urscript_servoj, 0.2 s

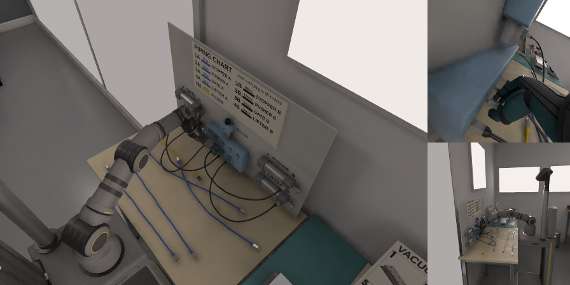R joints -20 60 5 52 133 -74 -44, 639 104 76, 34 1 -94, 0 -100 -2, 17, tips 12 25 104, 17 56 105, 3 55 105. Torso joints 568. Base. Camera 106 -515 1058, 43 49 -75, 76 -65 1
servoj([-0.3519, 1.0458, 0.0804, 0.8995, 2.3247, -1.2845, -0.7758])
rq_move(200)
set_thumb([0.012, 0.025, 0.104])
set_index([0.017, 0.056, 0.105])
set_middle([0.003, 0.055, 0.105])
set_torso([0.568])
set_base([0.000, 0.000, 0.0000])

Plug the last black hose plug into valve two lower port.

servoj([-0.3520, 1.0485, 0.0819, 0.8880, 2.3254, -1.2914, -0.7816])
rq_move(225)
set_thumb([0.013, 0.028, 0.105])
set_index([0.018, 0.050, 0.105])
set_middle([0.004, 0.051, 0.106])
set_base([0.000, 0.000, 0.0003])
